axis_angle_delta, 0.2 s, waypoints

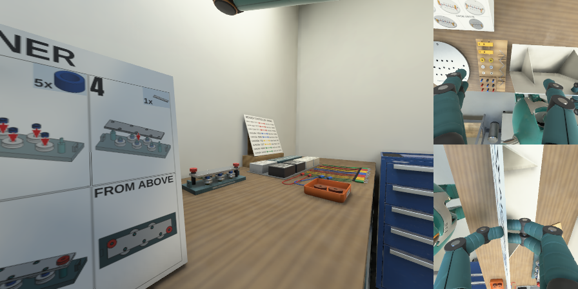R 413 43 273, 1 -1 -100, 100 0 1, 0, tips 0 -11 129, 12 6 130, -12 6 129. L 487 283 377, 0 0 -100, 0 -100 0, 126, tips 0 75 145, 12 -74 147, -12 -74 147. Base. Head -41 2. Camera 175 -60 195, 75 -66 -4, -66 -75 0

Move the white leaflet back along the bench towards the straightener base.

right position: -1.5 0.0 2.0; rotation: 0.05 0.97 0.22 0.2; thumb: 0.0 0.6 -0.2; index: 0.0 -0.5 -0.2; middle: 0.0 -0.4 -0.1
left position: 0.0 0.0 0.0
base: 0.0 0.0 0.0
head: 0.1 0.0
